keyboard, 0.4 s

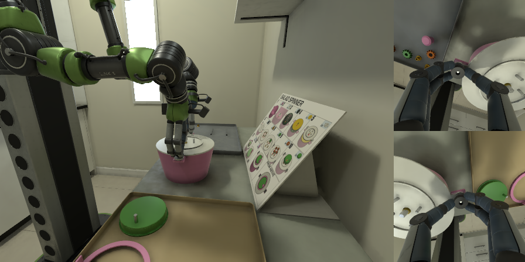R -53 202 474, -2 100 -6, -22 -7 -97, 15, tips 0 -16 143, 12 17 145, -12 17 145. L -28 202 699, -1 100 6, 16 6 -99, 17, tips 0 17 144, 12 -16 145, -12 -18 146. Base. Camera 336, 0 29 96, 100 1 0

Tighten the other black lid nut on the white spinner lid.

R> d2 s2 e42 x15 thumb 0 1 -1 L> a3 e41 x16 thumb 0 -5 -3 index 0 5 -1 middle 0 5 -2
